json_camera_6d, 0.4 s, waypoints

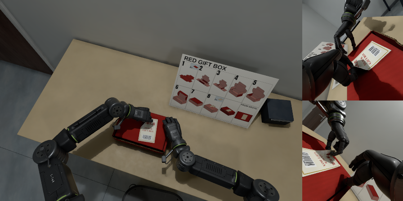R 68 112 952, -19 -23 95, -24 -93 -28, 31, tips 13 10 106, 18 53 105, 3 53 105, -10 54 102, -23 55 92. L -20 96 980, 23 27 93, -96 -8 27, 0, tips 15 -33 90, 16 -42 92, 5 -38 53, -8 -35 47, -18 -35 43. Base. Camera 1027, 0 -39 -92
{"right": {"position": [0.068, 0.112, 0.952], "rotation": [-0.953, 0.277, -0.118, -0.237, -0.932, -0.275], "gripper": 0.031, "thumb": [0.013, 0.010, 0.106], "index": [0.018, 0.053, 0.105], "middle": [0.003, 0.053, 0.105], "ring": [-0.010, 0.054, 0.102], "little": [-0.023, 0.055, 0.092]}, "left": {"position": [-0.020, 0.096, 0.980], "rotation": [-0.148, 0.959, -0.241, -0.961, -0.082, 0.265], "gripper": 0.000, "thumb": [0.015, -0.033, 0.090], "index": [0.016, -0.042, 0.092], "middle": [0.005, -0.038, 0.053], "ring": [-0.008, -0.035, 0.047], "little": [-0.018, -0.035, 0.043]}, "base": [0.000, 0.000, 0.000]}

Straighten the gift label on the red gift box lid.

{"right": {"position": [0.059, 0.150, 0.939], "rotation": [-0.993, 0.113, -0.046, -0.096, -0.957, -0.275], "gripper": 0.025, "thumb": [0.013, 0.017, 0.106], "index": [0.018, 0.053, 0.105], "middle": [0.003, 0.053, 0.105], "ring": [-0.010, 0.053, 0.102], "little": [-0.024, 0.055, 0.092]}, "left": {"position": [-0.020, 0.096, 0.980], "rotation": [-0.148, 0.959, -0.240, -0.961, -0.082, 0.265], "gripper": 0.000, "thumb": [0.017, -0.045, 0.083], "index": [0.019, -0.031, 0.084], "middle": [0.005, -0.037, 0.053], "ring": [-0.008, -0.035, 0.047], "little": [-0.018, -0.034, 0.043]}, "base": [0.000, 0.000, 0.000]}
